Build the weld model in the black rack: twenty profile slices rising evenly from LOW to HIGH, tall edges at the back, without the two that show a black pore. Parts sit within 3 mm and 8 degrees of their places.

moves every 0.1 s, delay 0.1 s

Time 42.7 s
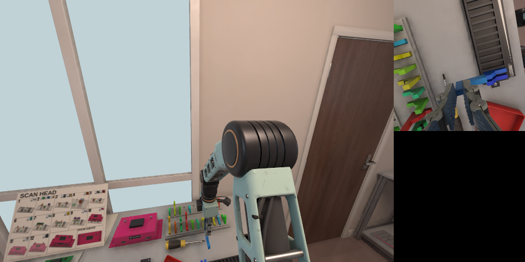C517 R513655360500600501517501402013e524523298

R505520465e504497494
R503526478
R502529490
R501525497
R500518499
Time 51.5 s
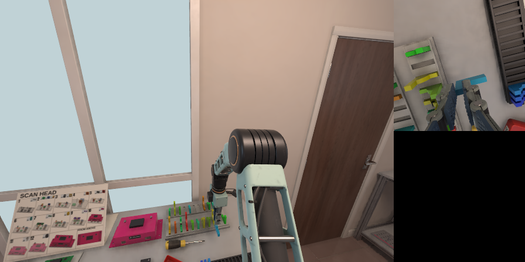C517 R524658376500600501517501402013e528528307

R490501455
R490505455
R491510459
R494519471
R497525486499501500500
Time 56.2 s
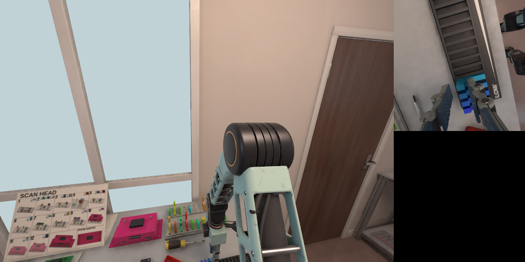C517 R518668351500600500516500401027e525525302

R486484529
R482492536499499500500
R482497539
R482499541
R483499542
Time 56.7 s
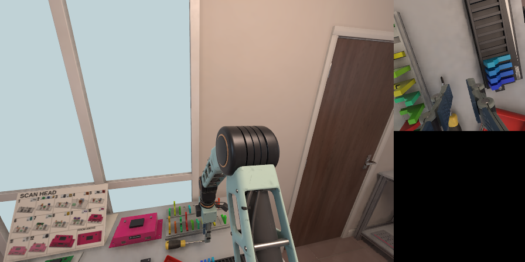C517 R509663370500600499517499402027e521530310

R482499542
R480499542
R479501541
R479502542e493524524
R481502542
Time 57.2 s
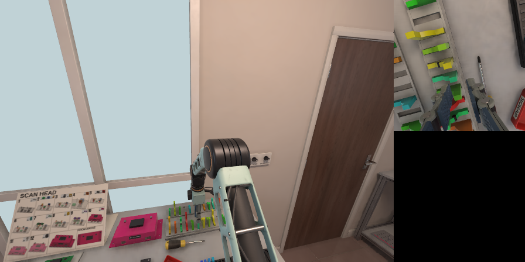C517 R500663391500600499517499402027e517539321

R483502542501499500500
R482505541
R483509539
R487515531
R492519521
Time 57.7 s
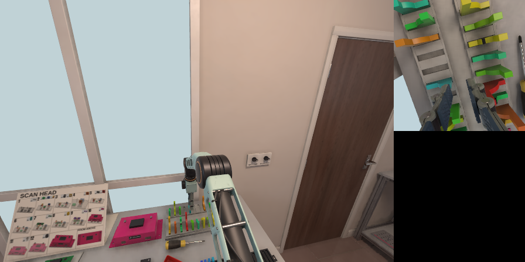C517 R490667414500600498518498402027e511562337

R495518511
R498515504
R500509500
R500505499
R500503500
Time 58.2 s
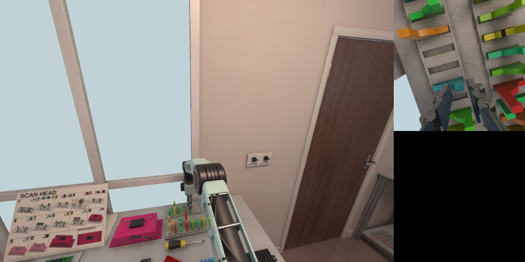C517 R488674417500600499518499402027e510567340

R499502500
hold
hold
hold
R500500500500500500482
hold
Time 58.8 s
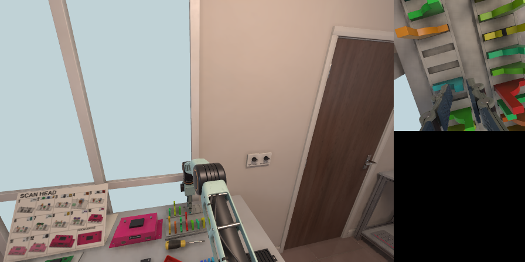C517 R488675417500600500518500402027e509567340

hold
hold
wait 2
R501500500500500500495
hold
R500500500
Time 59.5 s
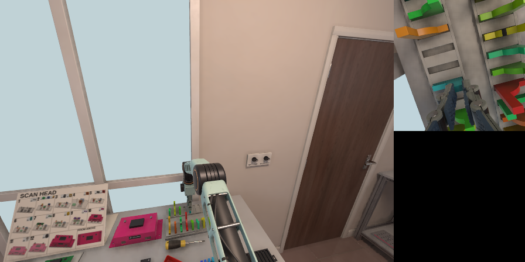C517 R488675417500600500518500402013e510567340

hold
hold
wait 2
R500495500
R500488500
R500479499
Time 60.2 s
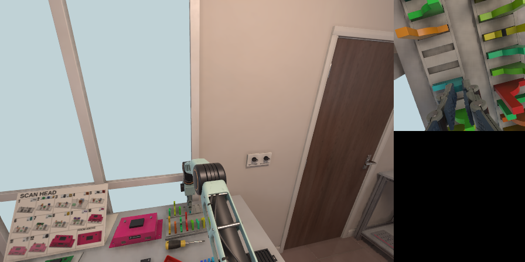C517 R488673417500600500518500402013e510566339

R500472497
R504468491500498500500
R507469485500495500500
R508478484500489500500
R507489486499483500500
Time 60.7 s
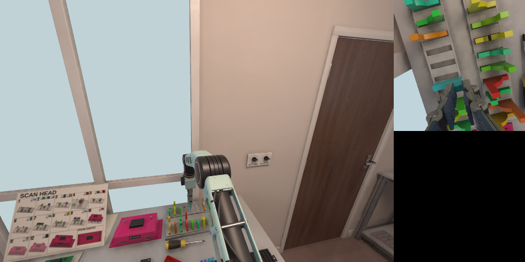C517 R490658412500600501524501403013e512553332

R507496488499481500500
R508497487499481500500
R508497486499481500500
R508498486500481500500e513489493
R507499486500481500500
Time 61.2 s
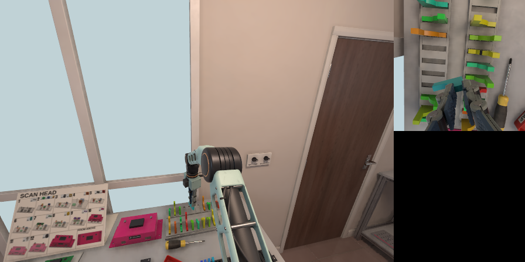C517 R494656405500600500557500418013e518547328

R507499487500482500500
R507499487499481500500
R507500487499481500500
R508500487500481500500
R506500487500481500500
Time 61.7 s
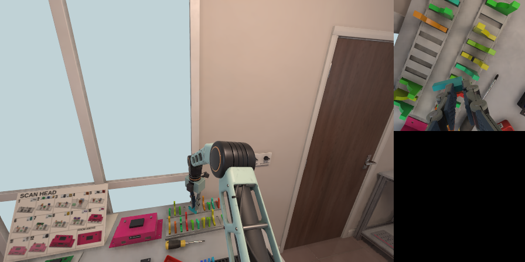C517 R498655398500600500580500440013e522543325

R506500487500481500500
R506500487499481500500
R507500486499482500500
R507500486500481500500
R509500487500481500500
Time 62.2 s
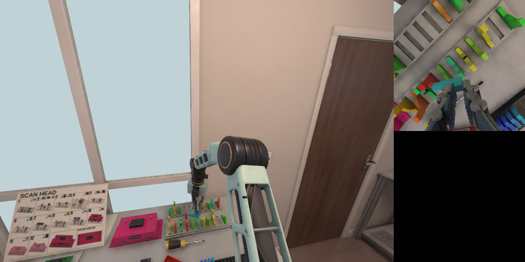C517 R502655389500600500597500476013e528537320

R508500486499481500500
R508500486500481500500
R507499486500481500500
R507499486500481500500
R507499487500481500500
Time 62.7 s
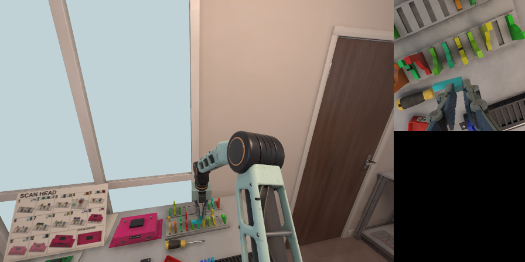C517 R506655382500600500599500513013e533533315

R507500487499481500500e511496493
R507500487499481500500
R507501487499481500500
R506501486500482500500
R507500486500482500500
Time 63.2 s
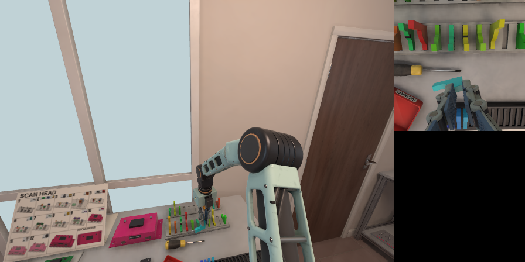C517 R510655374500600500588500548013e537531311

R507499486500481500500
R507500487500481500500
R506500487500481500500
R506500487499481500500
R507500487499481500500
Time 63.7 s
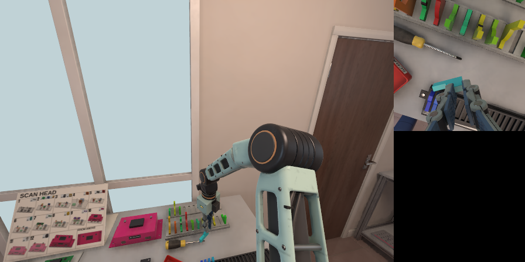C517 R514655367500600500565500576013e541528306

R507500487500481500500
R507500486500481500500e509496490
R507500487500481500500
R508500487500481500500
R507501487499481500500
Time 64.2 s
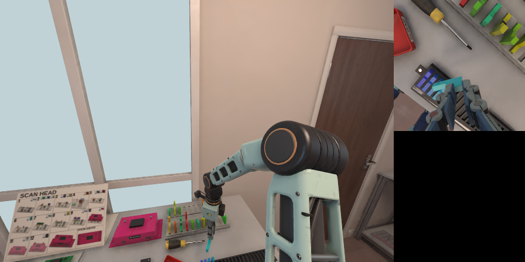C517 R518655360500600500533500594013e545526300

R506501487499481500500
R507502487500481500500
R507503486500482500500
R507507487500481500500
R505512490500482500500
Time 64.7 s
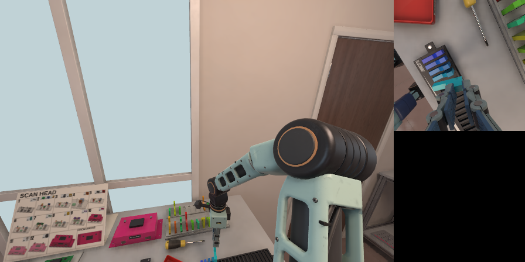C517 R522656353500600500501500600013e547524296

R503522494500489500500
R502530498500496500500
R501527500
R500519500
R500510500
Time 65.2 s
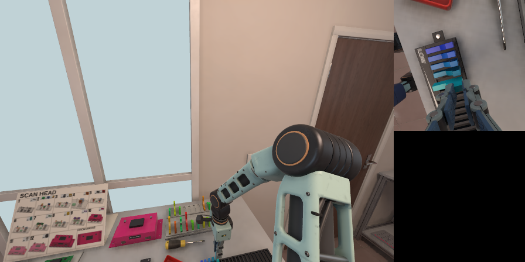C517 R523669350499600500483500599013e550530305

R500505500
R500503500
hold
R500501500
hold
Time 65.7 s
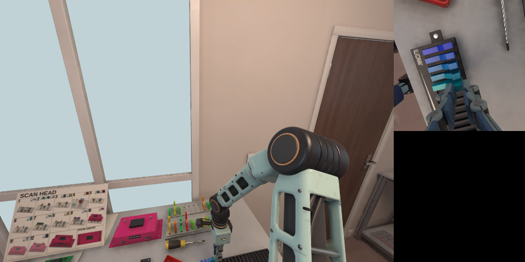C517 R523671351500600500483500599013e550531306

hold
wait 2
R501500499500499500500
hold
R501501500
R500502500
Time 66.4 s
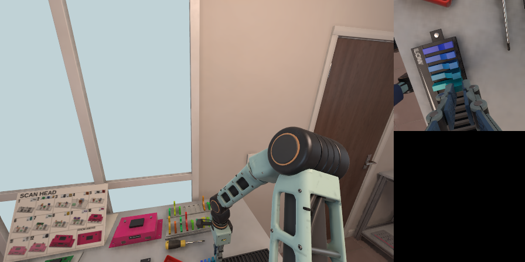C517 R524672350500600500483500598013e550531306

R500502500
R500502500
R500502500
R500502500
R500503500
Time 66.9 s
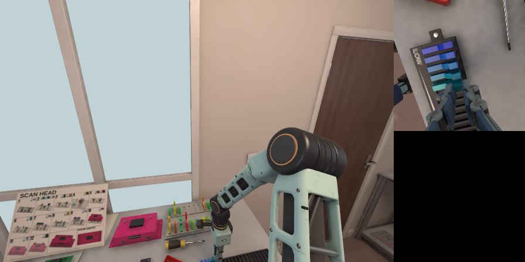C517 R524673350500600500483500599013e550531307

R500503500
R500502500
R500502500
R500502500
hold
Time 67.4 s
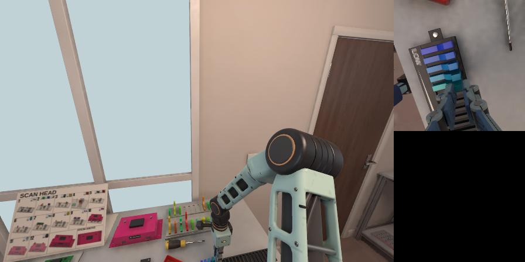C517 R524674350500600500483500598013e550532308

hold
hold
R500500500500500500514
hold
hold
hold
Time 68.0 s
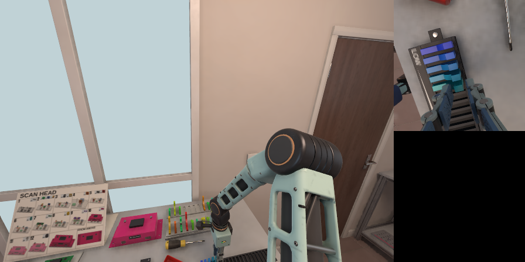C517 R524674350500600500483500598027e550532308

hold
hold
R500495500
R500489500
R500482502e503493488
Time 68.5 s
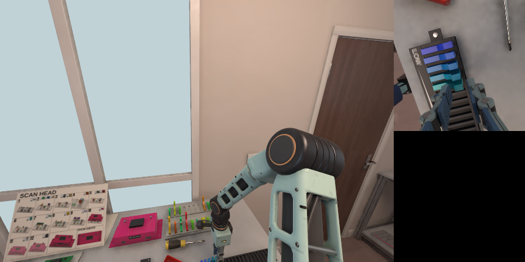C517 R524673350500600500483500599027e550531307

R500478507
R500479520
R501485532
R502493541
R502499544
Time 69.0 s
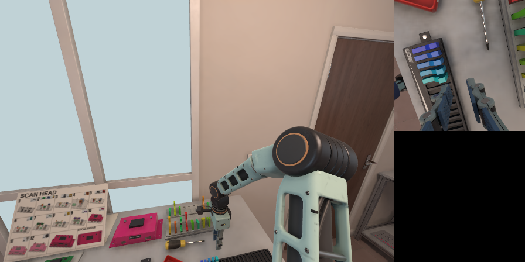C517 R524663363500600500483500598027e553532307

R502500544
R503500544
R503500546
R502500547e502525526
R502500546
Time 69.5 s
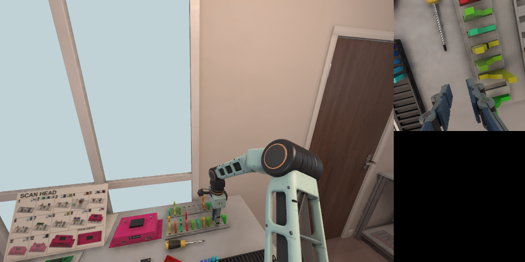C517 R526663388499600499483501598027e555545321

R502500547
R502500546
R502500546
R502500545
R502501544
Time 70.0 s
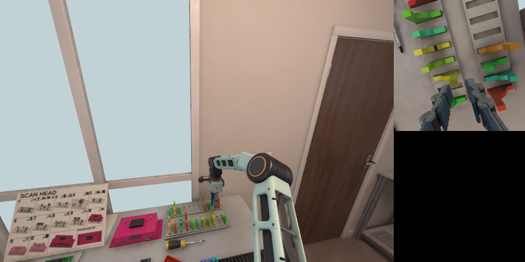C517 R527663413499600499482501598027e551561336

R502504544
R502508542
R501514535
R501519526
R501519514
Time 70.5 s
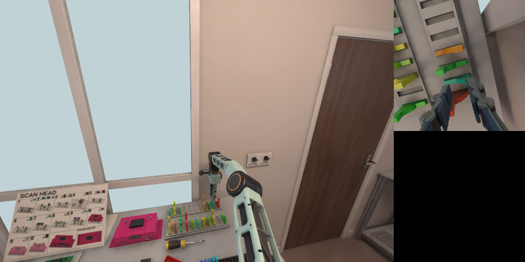C517 R528669433499600499483501598027e539586347

R501515506
R501509503
R500505501
R499504500
R500502500
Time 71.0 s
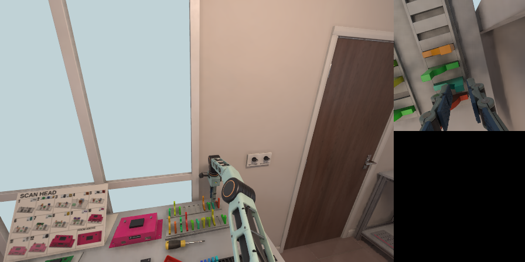C517 R528674434500600500482500598027e538590348

hold
hold
R500500500500500500482
hold
hold
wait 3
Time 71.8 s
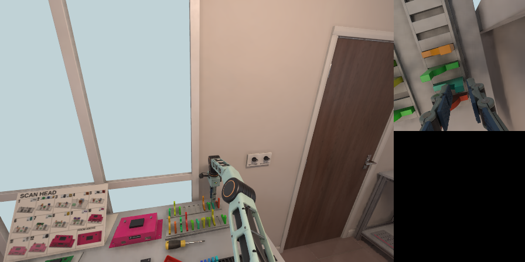C517 R528674434500600500483500598018e538590348

hold
hold
R500500500500500500495
hold
hold
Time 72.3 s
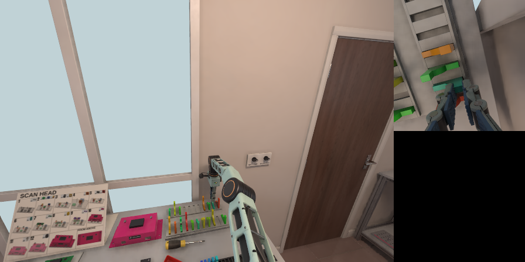C517 R528674434500600500482500598013e538590348

R500495500
R500489500
R500481500
R500475499
R500469491
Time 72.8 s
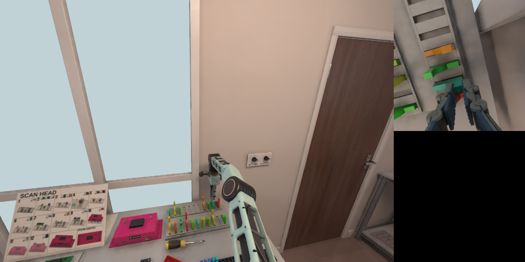C517 R528668434500600500483500598013e538586347

R500466481e520458486
R501469470
R501478461
R500487456
R499493454
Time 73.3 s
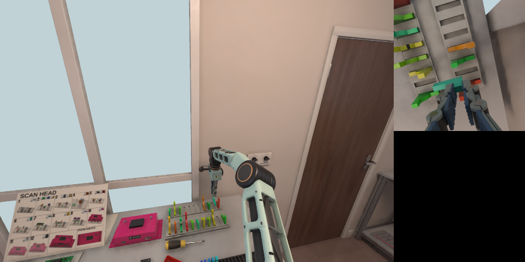C517 R528654422500600501482499598013e548565338

R500497453
R501499453
R500501453
R499501454
R499501453e505476471
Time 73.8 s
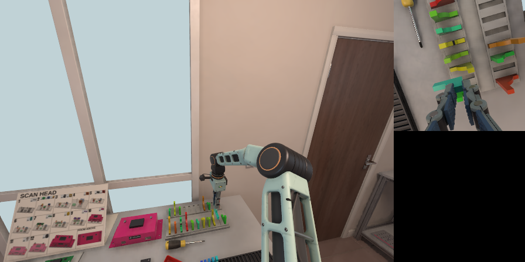C517 R528653394500600501483499598013e554541318

R500499453
R501499454
R501500455
R500503454
R500507456
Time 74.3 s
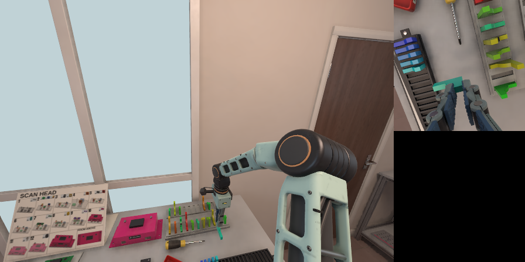C517 R528653369500600501483499598013e553529301

R499516459
R499524465
R500528478499501500500
R500528491
R499524498
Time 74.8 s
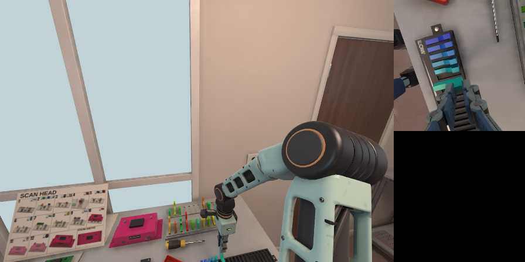C517 R528664351500600500483500599013e552528301

R499517501
R500509501
R500505500
hold
R500501500
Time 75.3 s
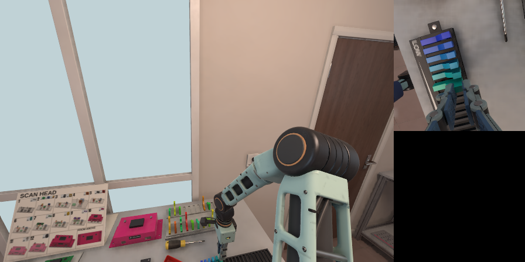C517 R528671351500600500483500599013e552530305

hold
hold
R500500500
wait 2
R500501501
R500502501
R500502501
R500502500
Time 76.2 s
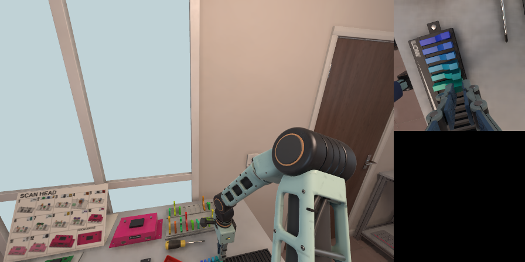C517 R528672351500600500483500599013e552531306

R500502500e503502501
R499502500
R500502500
R500503501
R500503501
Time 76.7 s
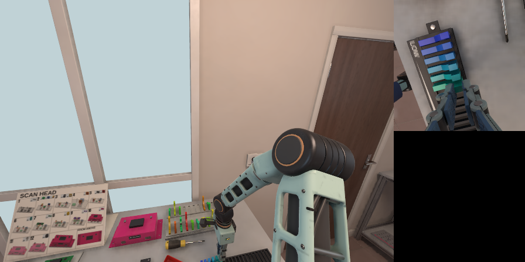C517 R528672351500600500483500599013e553532307

R499502500
R499502500
R500503500
R500503500
hold
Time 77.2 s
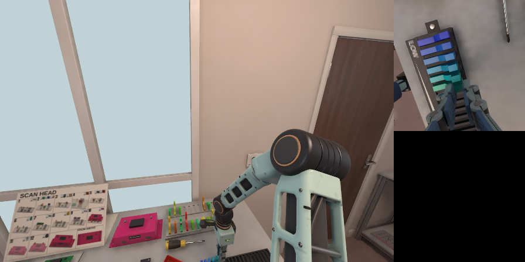C517 R528674351500600500483500599013e553532308

R500500500
hold
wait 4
R500500500500500500515
R500500500500500500514
hold
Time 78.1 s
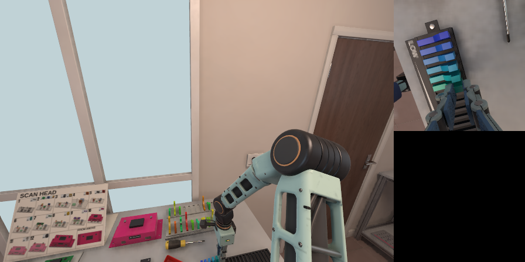C517 R528674351500600500483500599027e553532307

hold
hold
hold
R499495500
R499488500
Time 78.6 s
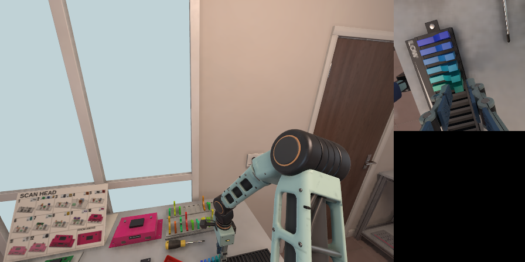C517 R527673351500600500483500599027e553532307

R498481503
R496477507
R488480520
R480487531500499500500
R475494538
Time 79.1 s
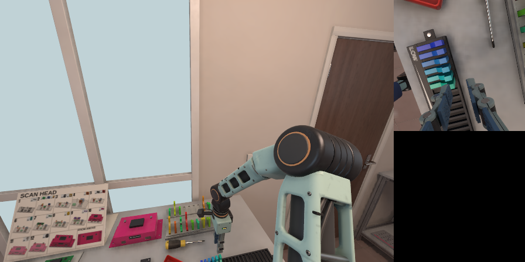C517 R522663360500600500483500598027e551530306

R475499540
R475500540
R475500540
R474501541
R476505539501499500500
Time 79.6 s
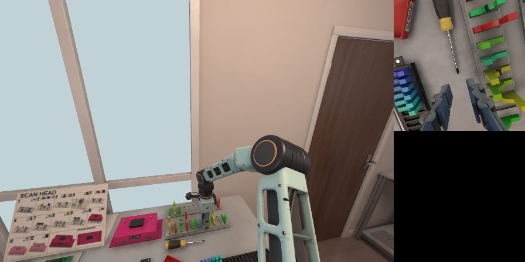C517 R508663382500600499482501598027e546542322

R481513530
R487520520
R494521509
R498518502
R500511499
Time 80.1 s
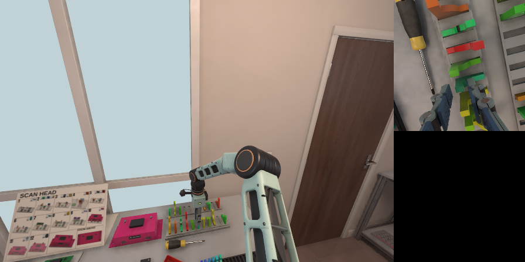C517 R502672391500600500482500598027e541551331

R500506499
R500502500
R500502500
hold
hold
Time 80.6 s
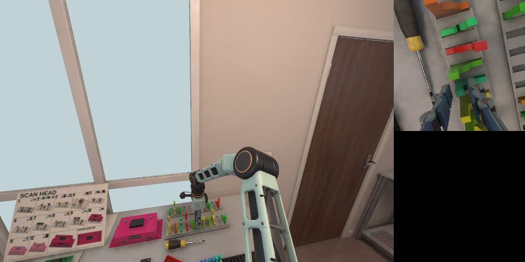C517 R502674391500600500482500598027e541552332

hold
R500499500500500500482
hold
R500500500
hold
hold
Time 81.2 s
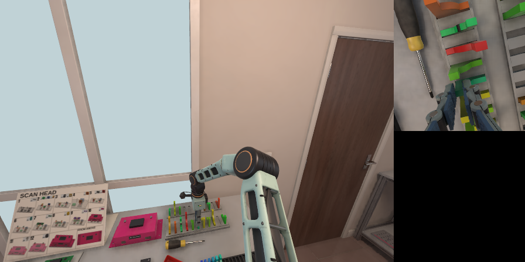C517 R502674391500600500482500598013e541552332

R500500500500500500495
hold
hold
R500495500e504499499
R501488499
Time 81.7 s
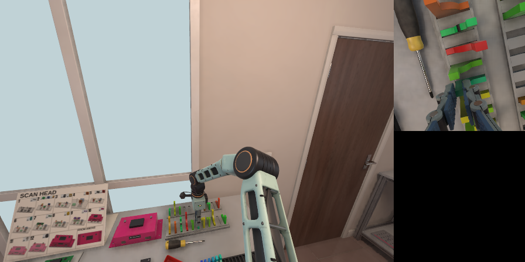C517 R502673391500600500482500598013e542552332

R501480499
R500474498
R503465497
R505462494499501500500
R506473492499508500500
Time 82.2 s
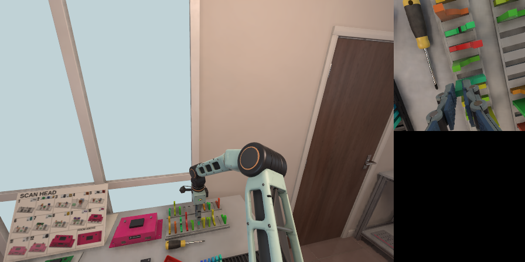C517 R503659390500600501482499598013e543544324

R505488492499515500500
R505495493500518500500
R506496493500519500500
R506497492500519500500
R506498493500519500500
